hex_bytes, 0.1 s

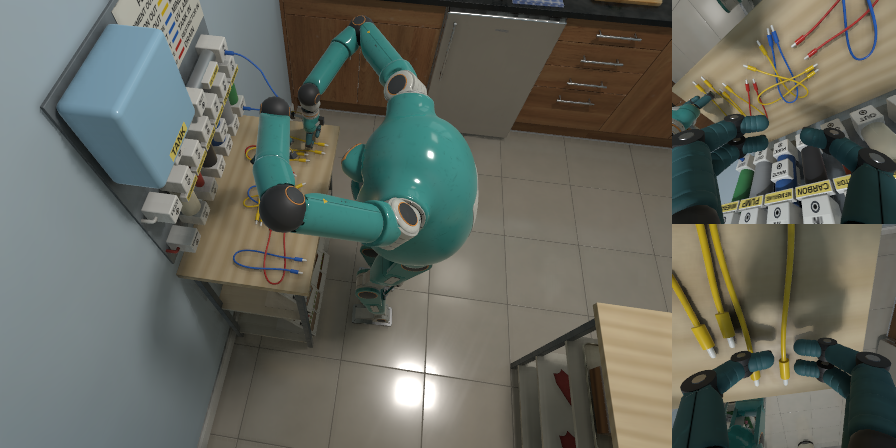R -85 1237 1040, 1 100 4, 23 -4 97, 19, tips 0 -18 130, 12 17 131, -12 17 130. L -188 977 758, -19 97 18, -69 0 -72, 30, tips 0 25 129, 12 -23 130, -12 -23 131. Base. Camera 2109, 0 88 48, 100 0 0

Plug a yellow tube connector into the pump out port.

8017FD848800800800DCF80080F7FF800800800800800800800800800800800800C15800800800800800800800800800800800800
